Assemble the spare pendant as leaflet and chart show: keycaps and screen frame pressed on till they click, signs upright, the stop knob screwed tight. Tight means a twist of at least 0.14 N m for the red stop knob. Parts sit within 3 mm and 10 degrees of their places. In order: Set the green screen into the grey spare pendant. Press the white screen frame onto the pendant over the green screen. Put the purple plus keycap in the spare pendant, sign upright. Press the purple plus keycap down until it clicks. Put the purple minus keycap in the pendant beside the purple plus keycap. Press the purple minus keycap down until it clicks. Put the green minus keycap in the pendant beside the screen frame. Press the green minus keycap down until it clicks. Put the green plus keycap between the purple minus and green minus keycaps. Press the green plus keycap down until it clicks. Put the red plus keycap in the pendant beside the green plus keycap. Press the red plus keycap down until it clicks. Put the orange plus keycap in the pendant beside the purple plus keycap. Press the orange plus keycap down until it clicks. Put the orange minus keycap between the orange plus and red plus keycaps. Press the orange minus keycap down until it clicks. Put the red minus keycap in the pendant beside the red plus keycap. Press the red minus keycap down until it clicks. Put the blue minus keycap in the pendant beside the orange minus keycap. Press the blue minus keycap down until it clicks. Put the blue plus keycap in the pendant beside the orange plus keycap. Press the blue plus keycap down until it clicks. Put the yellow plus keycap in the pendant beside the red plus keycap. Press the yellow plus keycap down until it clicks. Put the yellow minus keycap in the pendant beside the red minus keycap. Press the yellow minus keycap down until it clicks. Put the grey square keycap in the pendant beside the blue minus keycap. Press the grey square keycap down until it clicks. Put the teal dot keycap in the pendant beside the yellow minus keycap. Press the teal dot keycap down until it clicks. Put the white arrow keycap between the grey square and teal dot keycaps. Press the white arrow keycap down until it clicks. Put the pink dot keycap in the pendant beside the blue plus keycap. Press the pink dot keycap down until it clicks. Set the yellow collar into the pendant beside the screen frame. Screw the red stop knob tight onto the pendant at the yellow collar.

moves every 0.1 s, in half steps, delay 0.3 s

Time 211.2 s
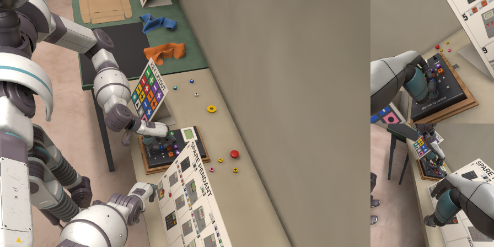C547 R466799428502600507536493593070t521513653i530603655m506604655e422681314 L482810506519598505405520475004t525460633i527428636m508444578e406757605

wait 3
L497500495500494500500
L494502492500488500500
L496504493500490500500
L502506500
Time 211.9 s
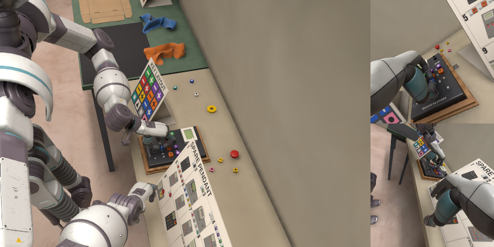C547 R466799428502600507536493593070t521513653i530603655m506604655e422681314 L482810506519598505405520474004t525460633i527428636m508444578e406757605

L507508506
L507508506
L503508505
L501506502
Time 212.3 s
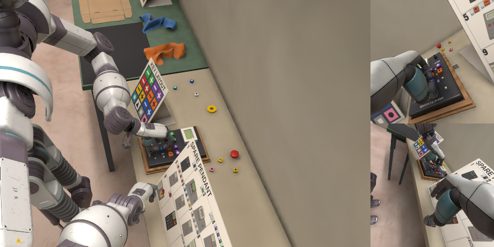C547 R466799428502600507536493593070t521513653i530603655m506604655e422681314 L481811505519598506407520469004t525460633i527428636m508444578e406760603

hold
L502506500
hold
hold
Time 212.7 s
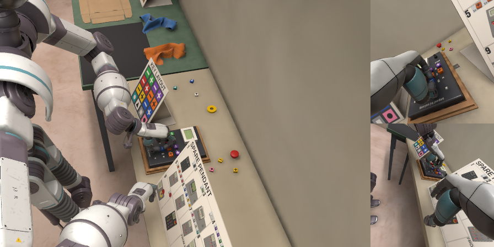C547 R466799428502600507536493593070t521513653i530603655m506604655e422681314 L482812506519598506407520469003t525460633i527428636m508444578e406760603

hold
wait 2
L501504502t501490496i501509495
hold
hold
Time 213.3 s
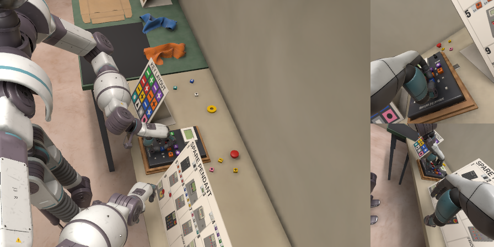C547 R466799428502600507536493593070t521513653i530603655m506604655e422681314 L482812506519598505407520469003t525460633i527428636m508444578e406760603

L498500500
L497496497
L499498498
L502500499
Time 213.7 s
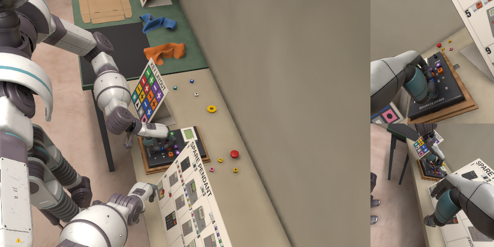C547 R466799428502600507536493593070t521513653i530603655m506604655e422681314 L482812506519598505407520469003t525460633i527428636m508444578e406760603

L504502501
L503502503
L501502504
L497502503e503494505
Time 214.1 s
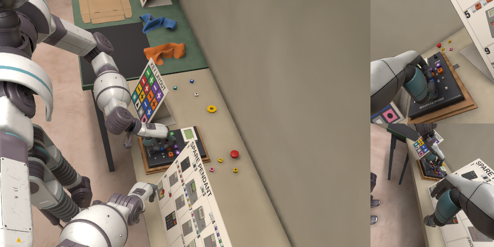C547 R466799428502600507536493593070t521513653i530603655m506604655e422681314 L482812506519598506407520469003t524460633i527428636m508444578e406760603

hold
L496502499
hold
L497502497
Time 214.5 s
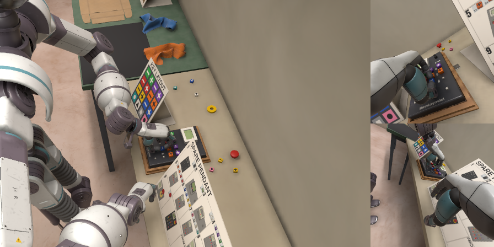C547 R466799428502600507536493593070t521513653i530603655m506604655e422681314 L482812506519598506407520469003t524460633i527428636m508444578e406759603

L499502496
L501502496
L502502499
L504500501
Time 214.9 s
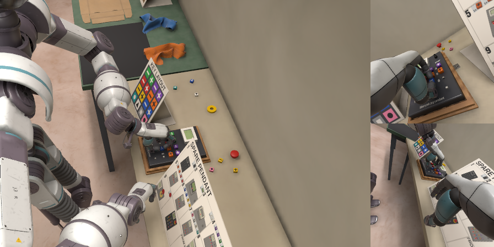C547 R466799428502600507536493593070t521513653i530603655m506604655e422681314 L481812506519598506407520469003t524460633i527428636m508444578e406759603

L503502503
L501504502
L501504502
hold
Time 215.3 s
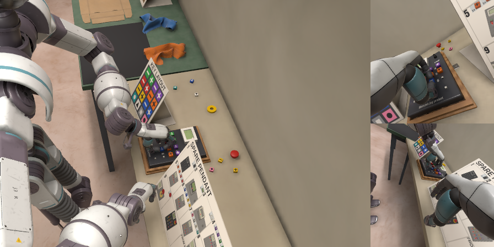C547 R466799428502600507536493593070t521513653i530603655m506604655e422681314 L482812505519598506407519469004t524460633i527428636m508444578e406760603

hold
hold
L500500502t501493497i501507497
L500502502t500497499i500502499
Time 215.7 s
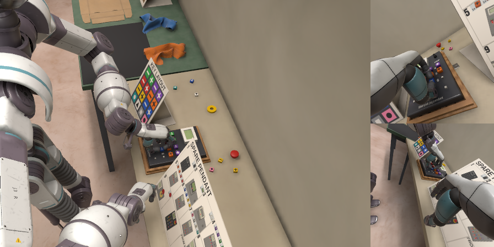C547 R466799428502600507536493593070t521513653i530603655m506604655e422681314 L482812506519598506407520469004t524460633i527428636m508444578e406760603

Lt500501500i500499500
hold
L500498500t500502500i500499500
L500494500t500502500i500498500
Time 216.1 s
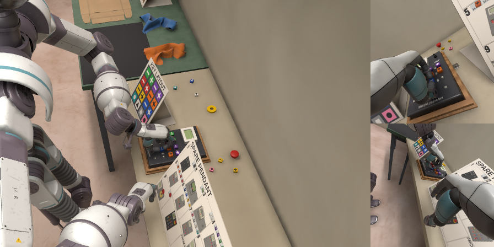C547 R466799428502600507536493593070t521513653i530603655m506604655e422681314 L482812506519598506407520469004t525460633i527428636m508444578e406760603

L500490500t500504500i499496500
L502488500t500505500i499493500m500501504
L506488501t500503500m500502509
L514492503t500500501m500502509
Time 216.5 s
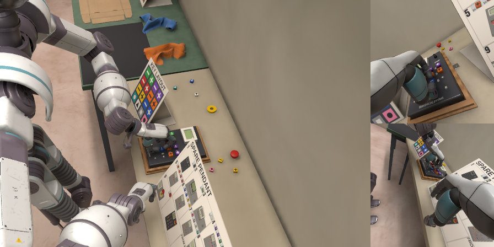C547 R466799428502600507536493593070t521513653i530603655m506604655e422681314 L482811506519598506407520469007t524462633i527425636m508444578e406759603

L521496505500500502500t500499500m500501509
L523500508t500499500m500500506
L521500507e514492501
L512508503502500500500e510494501
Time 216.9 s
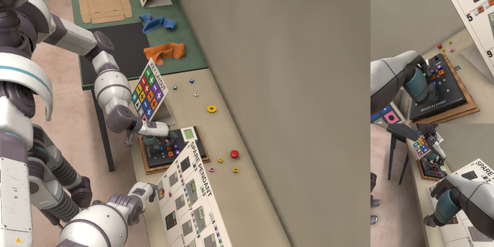C547 R466799428502600507536493593070t521513653i530603655m506604655e422681314 L484810506518598506407519469011t524465634i526420636m508446588e407759603

L504512501m500500501
L500516500
L498520500
L500518500t500501502
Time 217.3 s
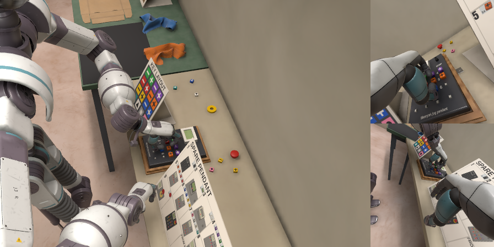C547 R466799428503600507536493593070t521513653i530603655m506604655e422681314 L487810507518598506407519469011t524464633i526420636m508446592e409758603

L501516502
hold
Lt501504504
L503512503t501504505
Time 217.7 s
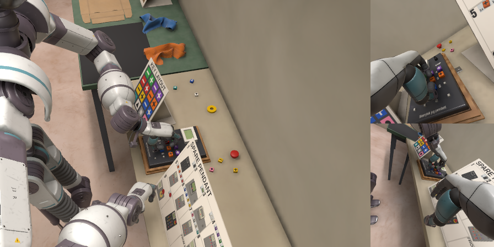C547 R465799428502600507536493593070t521513653i530603655m506604655e422681314 L486811507517598506407518469008t524461630i526420636m508446593e408758603

L503500503t501505506
L503486503t501507506i500499500
L501478504
L500466506500500498500t500505502e506486510
L498436518498500500500t500499498e508472527
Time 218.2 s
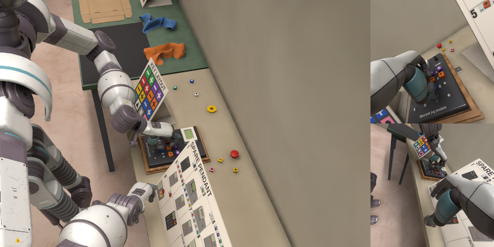C547 R465799428502600507536493593070t521513653i530603655m506604655e422681314 L486811507517598506407518469009t524462634i526420636m508446593e408758603

L500406533495502503500t500497497e506456543
L500392549492504506500e499442560
L503386563494508507500e493428570
L504390573494510507500e482418580
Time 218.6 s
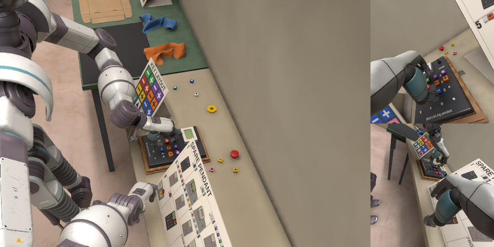C547 R466799428502600507536493593070t521513653i530603655m506604655e422681314 L486801510518598505407518469014t525467636i526419636m508446593e409753608

L511394581494514507500e470408585
L516406593495518505500e453396589
L522414600497522505500
L528430610497526505500
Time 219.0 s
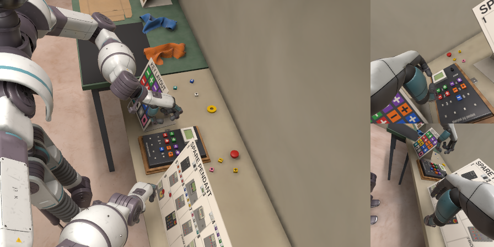C547 R466799428502600507536493593070t521513653i530603655m506604655e422681314 L487778523514599500404513474012t525465634i526419636m508446593e406737624

L535444616499530504500
L542462622500534502500
L545476623500536500500
L547490625502536499500e433426535
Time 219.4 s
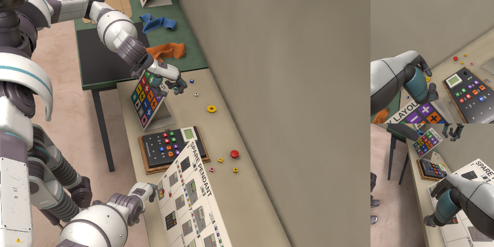C547 R466799428502600507536493593070t521513653i530603655m506604655e422681314 L491762543510599496401510490012t525465634i526419636m508446593e392715640

L547502625503536497500
L549516626503536495500
L547528623505536495500
L546538621506534493500
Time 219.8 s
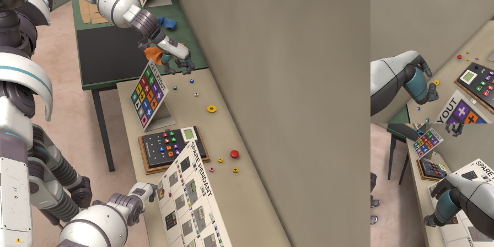C547 R466799428502600507536493593070t521513653i530603655m506604655e422681314 L500757568509600497402509516012t525465634i526419636m508446593e379700647

L543550616506532491500
L536564610509528490500
L530576602511522488500
L520590592514516487500
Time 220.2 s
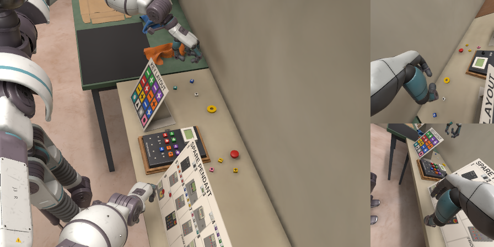C547 R466799428502600507536493593070t521513653i530603655m506604655e422681314 L510763593512599498409511540012t525465634i526419636m508446593e376698648

L512600582514508485500e502528492
L502612566516500485500e498530493
L495618552516494485500e494534492
L485620535516488487500e494536490
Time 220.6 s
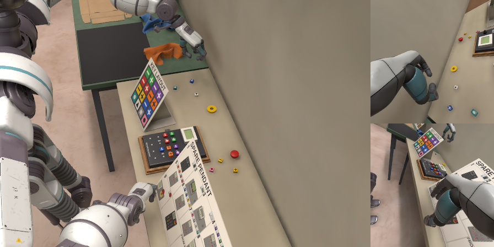C547 R466799428502600507536493593070t521513653i530603655m506604655e422681314 L516779613520598503417515554012t525465634i526419636m508446593e377703647

L483610525516486487500
L482596514515486489500
L483588504513488491500
L489556501508490494500
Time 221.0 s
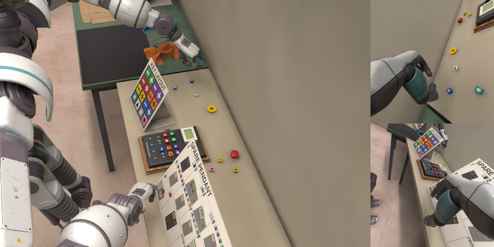C547 R466799428502600507536493593070t521513653i530603655m506604655e422681314 L515803624528595514416517551012t525465634i526419636m508446593e377710645

L496530499
L500510500502498499500
hold
hold
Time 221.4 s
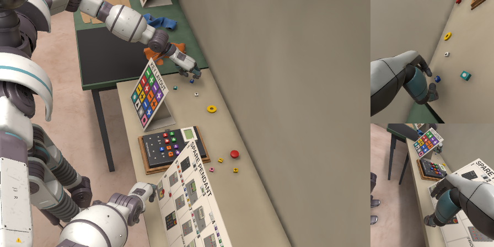C547 R466799428502600507536493593070t521513653i530603655m506604655e422681314 L512818626531593522413518546012t525465634i526419636m508446593e374720642

L500500498
hold
hold
hold
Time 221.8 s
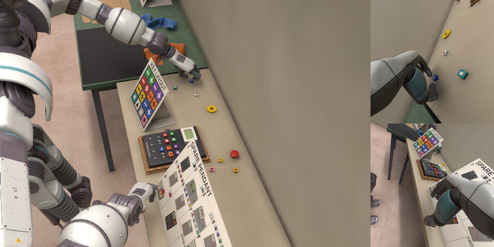C547 R466799428502600507536493593070t521513653i530603655m506604655e422681314 L512819626531592523413518545012t525465634i526419636m508446593e374720641

hold
L507500487
L512502478
L511506480
L504508493
L500512500
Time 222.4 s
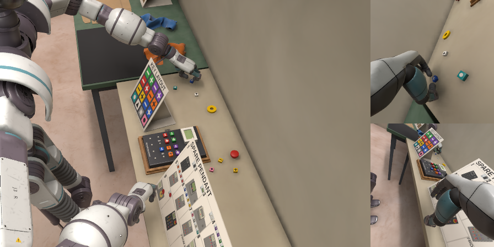C547 R466799428502600507536493593070t521513653i530603655m506604655e422681314 L513819624531592523413518546012t525465634i526419636m508446593e375722641

L500512502
L500510502
L500508500
hold
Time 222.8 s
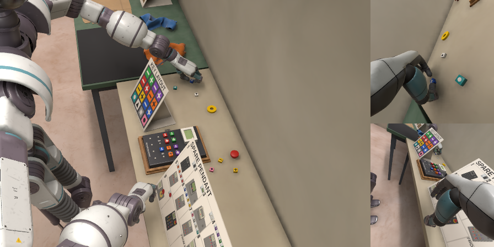C547 R466799428502600507536493593070t521513653i530603655m506604655e422681314 L514821623531592523413518545012t525465634i526419636m508446593e375724640

hold
hold
L500500500i500502500
Lt500497500i500506500
L500498500t500497500
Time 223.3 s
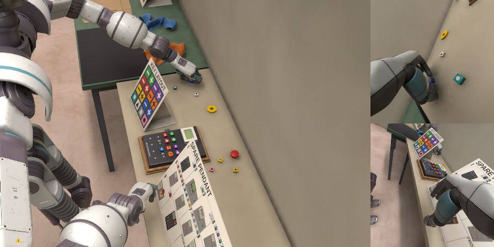C547 R466799428502600507536493593070t521513653i530603655m506604655e422681314 L514822623531592523413517546012t524465633i526419636m508446593e376724639

Lt500496500i501506500
Li501506500
Lt500498500i501506500
Lt500502499i500501499
Lt500498498i500503497m500500499
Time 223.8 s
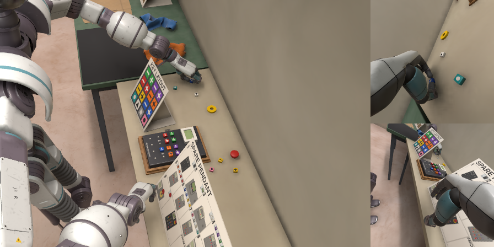C547 R466799428502600507536493593070t521513653i530603655m506604655e422681314 L514821623531592523413518546005t524461634i527426636m508446593e375724640

Lt501493497i501506496m500500496
Lt501490496i501508496
Lm500500496
Lt501490496i501509496m500500496
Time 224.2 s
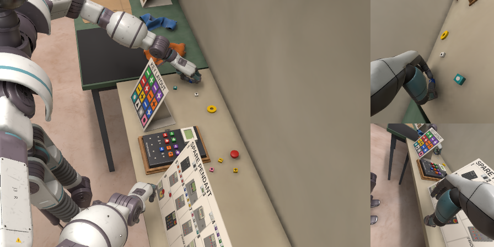C547 R466799428502600507536493593070t521513653i530603655m506604655e422681314 L514821623531592523413518545003t524461633i527428635m509446591e375724640

Li502509496m500500496
L500494500m500500496
L500488500m500500496
L500480500498502500500
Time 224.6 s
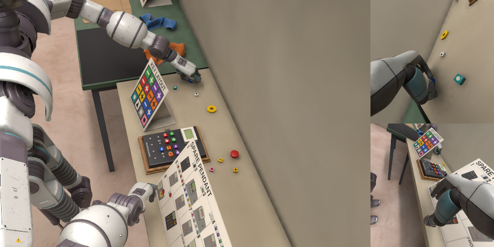C547 R466799428502600507536493593070t521513653i530603655m506604655e422681314 L514821623531592523413518545003t524461633i527428635m509446586e375724640

L499472498498504500500m500500496
L497456495498512500500e501456519
L496444491498520501500e503446521
L494436490498524501500m500498498e497448520
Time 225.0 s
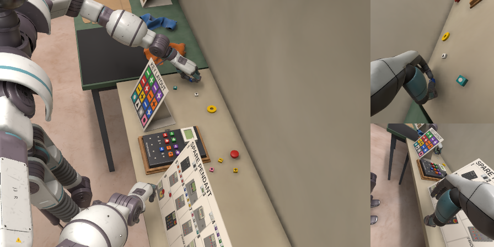C547 R466799428502600507536493593070t521513653i530603655m506604655e422681314 L514817623531592522413518546003t524460633i528428635m509446582e375721641

L493430486498528501500e489470512
L492424482497534503500e482488506
L492416475495538503500
L491404469493542502500
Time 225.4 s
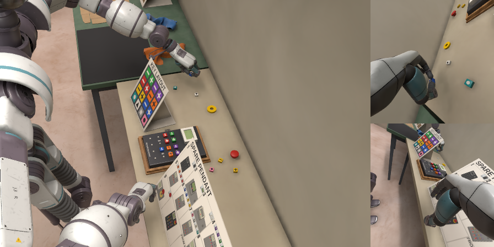C547 R466799428502600507536493593070t521513653i530603655m506604655e422681314 L513807621534592518420518557003t524460633i528428635m509445579e375713644

L488392464493546502500
L488382456495546505500
L487382447494544507500e517474506
L487382437494536507500e519470507
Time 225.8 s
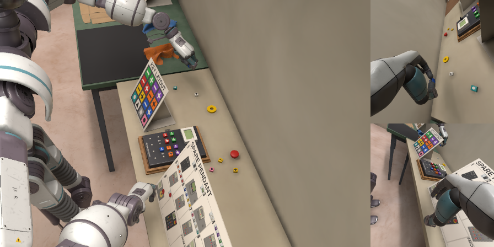C547 R466799428502600507536493593070t521513653i530603655m506604655e422681314 L511789615536593506438519576004t524460633i528428635m509444578e371710645

L485386430495526505500
L483392421497512505500
L481400413497500505500
L479410402497488503500
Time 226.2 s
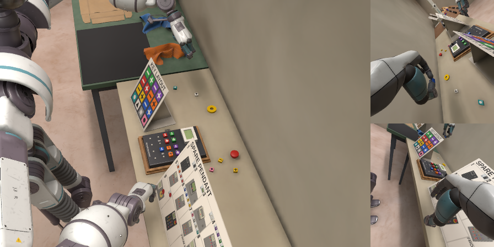C547 R466799428502600507536493593070t521513653i530603655m506604655e422681314 L507762601533594493462520590004t524460633i528428635m509444578e374703647

L477422393495476503500
L477442393496468501500
L479462402498464500500
L480476406498464500500
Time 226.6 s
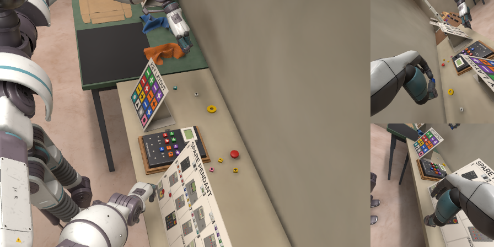C547 R466799428502600507536493593070t521513653i530603655m506604655e422681314 L503744582531595494455520587004t524460633i528428635m509444578e373698649

L480490408498460500500e521534491
L480502408500458498500e534570480
L480516406500454498500e551590470
L479530402502450499500t502490496
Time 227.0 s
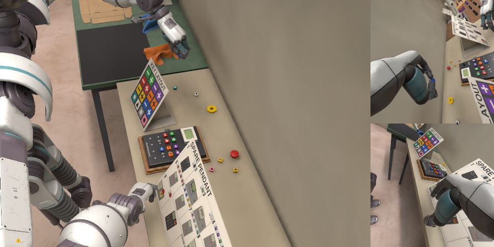C547 R466799428502600507536493593070t521513653i530603655m506604655e422681314 L499738562531595502433520572004t524460633i528428635m509444578e375699648

L478548398503448497500
L478568398505448497500
L477582401506450500500
L476594407508454500500
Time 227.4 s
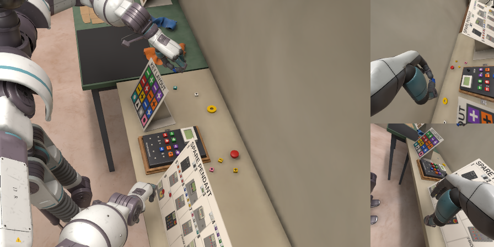C547 R466799428502600507536493593070t521513653i530603655m506604655e422681314 L495744543529595513413521546003t524460633i528429635m509444578e389719639

L476604416508458500500
L476612422508462502500e539610384
L477616426508466502500e527594391
L478620431510468502500e514584396
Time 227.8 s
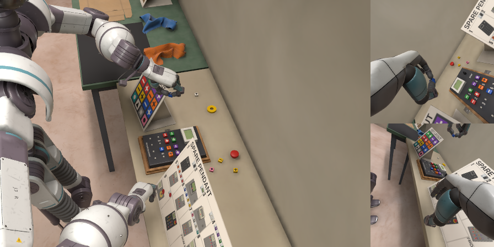C547 R466799428502600507536493593070t521513653i530603655m506604655e423681314 L490762525524594524403521516004t524460633i528429635m509444578e404746617

L479624435509472504500e503578400
L480622441507474504500e494568408
L480618448505478503500e489558421
L486598459506484501500e487542437
